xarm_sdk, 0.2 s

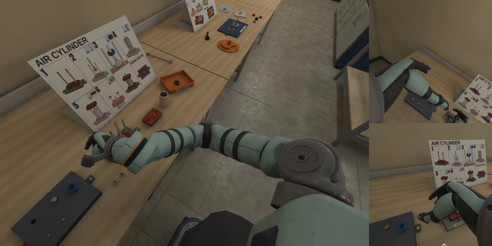R 554 -36 141, 42 56 -72, 78 -62 -3, 27, tips 12 12 105, 12 66 106, 5 36 62. L 481 154 353, 52 -74 -43, -70 -66 28, 81, tips 13 10 103, 18 -89 104, 3 -89 105. Base. Camera 255 17 596, 24 -54 -81, -85 -52 10
right.set_servo_cartesian([554.3, -36.2, 141.1, -177.7, -44.3, 49.8])
right.set_gripper_position(285)
right.move_thumb(12.4, 11.7, 104.8)
right.move_index(12.1, 66.4, 105.5)
right.move_middle(5.3, 36.4, 62.0)
left.set_servo_cartesian([481.2, 153.9, 353.0, 147.2, -59.4, -17.8])
left.set_gripper_position(850)
left.move_thumb(12.7, 10.3, 103.3)
left.move_index(17.8, -89.0, 104.3)
left.move_middle(3.4, -89.5, 105.3)
base.move(0.0, 0.0, 0.0)

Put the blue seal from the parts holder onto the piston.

right.set_servo_cartesian([559.6, -19.5, 119.1, -176.8, -47.8, 57.6])
right.set_gripper_position(288)
right.move_thumb(12.4, 12.0, 104.8)
right.move_index(12.1, 66.2, 105.5)
right.move_middle(5.3, 36.5, 61.9)
left.set_servo_cartesian([481.3, 153.8, 352.9, 147.3, -59.4, -17.9])
base.move(0.1, -0.1, 0.0)
